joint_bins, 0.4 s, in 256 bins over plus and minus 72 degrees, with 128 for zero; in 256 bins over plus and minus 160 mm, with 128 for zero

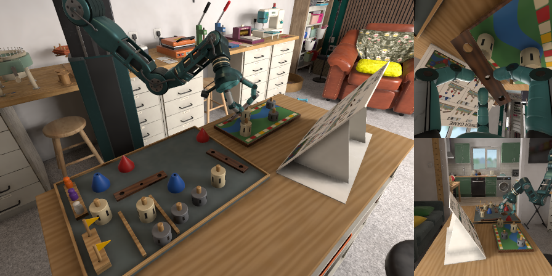R joints -56 38 93 -44 -104 -83, 473 423 117, 38 42 -82, -65 75 8, 34, tips 0 -24 136, 24 14 137, -20 12 135. Torso joints 605. Base. Camera 1065 2 470, -76 35 -56, 43 90 -2

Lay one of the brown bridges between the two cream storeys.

125 136 115 135 144 79 33 128 128 128 128 128 128 128 128 128 128 128 128 128
